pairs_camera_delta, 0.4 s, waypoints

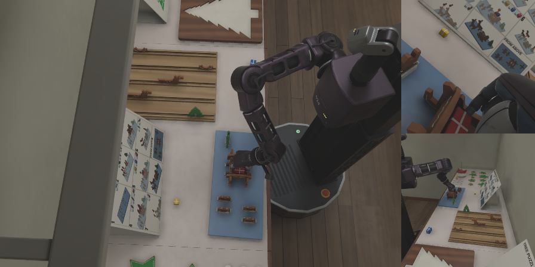R 147 134 1466, -2 39 92, -100 -8 2, 21, tips 13 16 105, 12 62 105, 5 37 53, -8 36 47, -19 35 43. Base. Camera 1485, 0 -37 -93

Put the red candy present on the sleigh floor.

position x=+0 y=+0 z=+0 grip=+3 thumb thumb_x=+0 thumb_y=-3 thumb_z=+0 index index_x=+0 index_y=+4 index_z=+0 middle middle_x=+0 middle_y=+0 middle_z=+0 ring ring_x=+0 ring_y=+0 ring_z=+0 little little_x=+0 little_y=+0 little_z=+0 | base forward=+0 left=+0 turn_left=+0.0
